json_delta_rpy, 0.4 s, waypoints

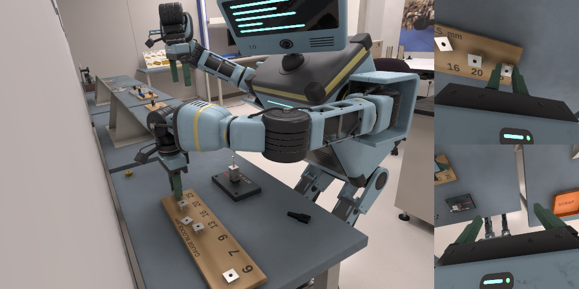R 438 -228 299, 0 -1 -100, 0 -100 1, 110. L 588 23 36, 1 -1 -100, 1 -100 1, 23. Base. Camera 760 687 439, -40 -84 -38, -88 46 -10

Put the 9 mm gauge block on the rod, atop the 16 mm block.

{"right": {"position": {"x": -0.1, "y": -0.1, "z": -0.1}}, "left": {"position": {"x": -33.4, "y": 6.2, "z": 76.8}, "rotation": {"roll": 0.1, "pitch": 0.2, "yaw": 0.0}, "grip": 0.00}, "base": {"forward": -0.2, "left": -0.1, "turn_left": 0.0}}
